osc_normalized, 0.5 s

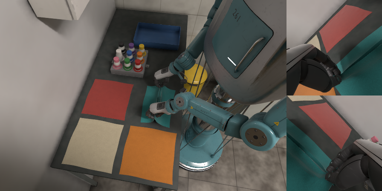R 288 -164 56, -1 0 -100, 94 -35 0, 0, tips 17 40 123, 22 53 124, 3 49 124. L 356 15 58, 0 0 -100, -94 34 0, 2, tips 15 -46 122, 20 -60 125, 4 -66 123. Base. Camera 506 400 885, -11 -53 -84, -98 21 0

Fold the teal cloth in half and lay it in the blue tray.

[0.003, 0.003, 0.116, 0.000, 0.000, 0.000, 1.00, 0.000, 0.000, 0.000, 0.000, 0.000, 0.000, 0.000, 0.000, 0.000, 0.001, 0.005, 0.120, 0.000, 0.000, 0.000, 1.00, 0.000, 0.000, 0.000, 0.000, 0.000, 0.000, 0.000, 0.000, 0.000, 0.000, 0.000, 0.000]
